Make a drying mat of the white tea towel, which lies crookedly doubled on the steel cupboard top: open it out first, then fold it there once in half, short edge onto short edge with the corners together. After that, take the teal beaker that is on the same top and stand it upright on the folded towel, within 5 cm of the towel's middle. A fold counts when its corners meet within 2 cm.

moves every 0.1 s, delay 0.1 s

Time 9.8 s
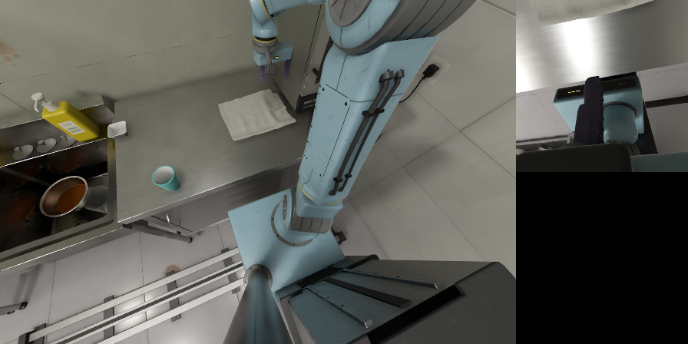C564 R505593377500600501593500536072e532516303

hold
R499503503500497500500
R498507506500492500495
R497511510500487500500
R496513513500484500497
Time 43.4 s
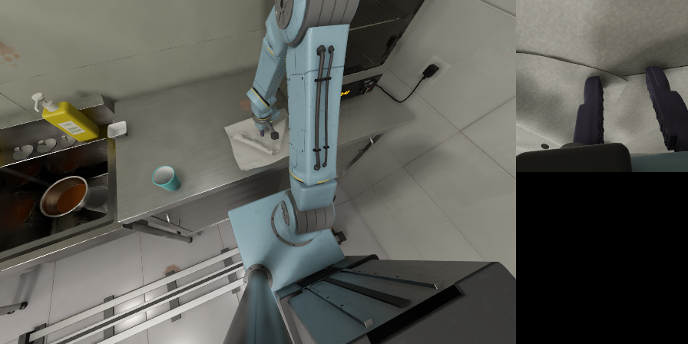C564 R506652371504600504574494567028e522530332

hold
R501504500500500500494
hold
R500504500500500500494
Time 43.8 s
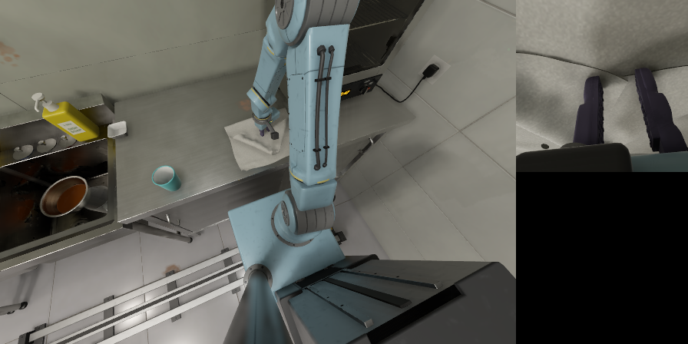C564 R506652371504600504574494567022e522530332

hold
R500504500500500500484
hold
hold
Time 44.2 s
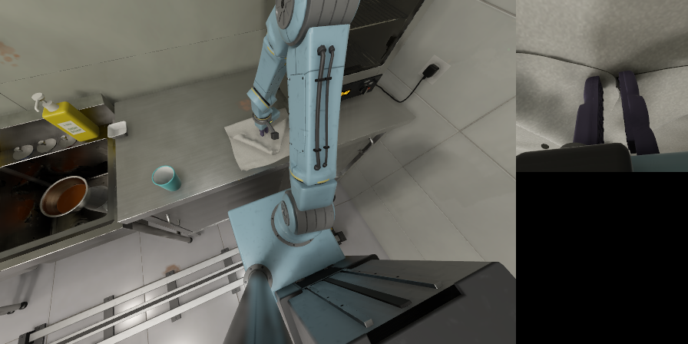C564 R506652371504600504574494567004e522530332

hold
hold
hold
R498491496499498500500
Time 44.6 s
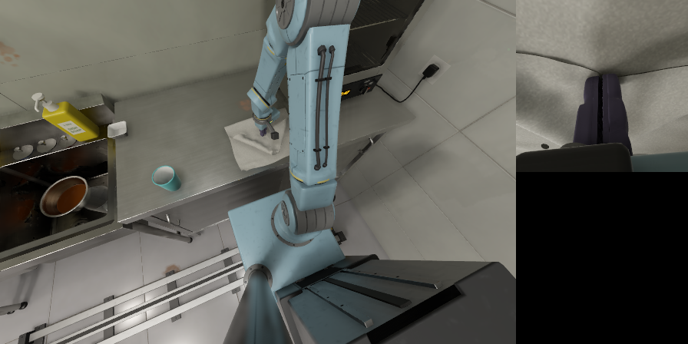C564 R506652371504600504574494567001e522530332

R496478490498495500500
R492470480497490500500
R487471472496487501500
R485478467495484502500
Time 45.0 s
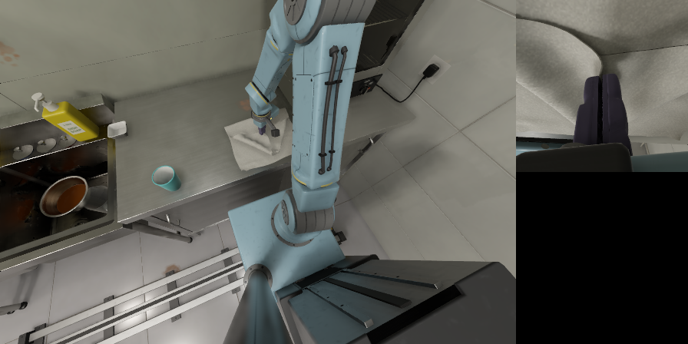C564 R503642364504600501566497575001e525523321

R485486466494483502500
R484493466494483502500
R485499466495484502500
R485505466494484502500
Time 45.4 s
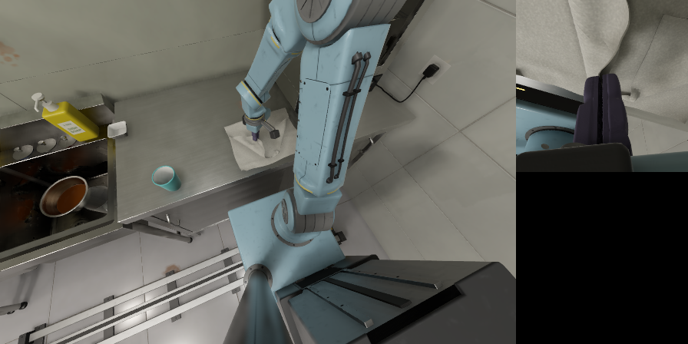C564 R496637349501600494546505589001e526520314

R485511467495484501500
R486519469496489501500
R488524474498495501500
R492525484
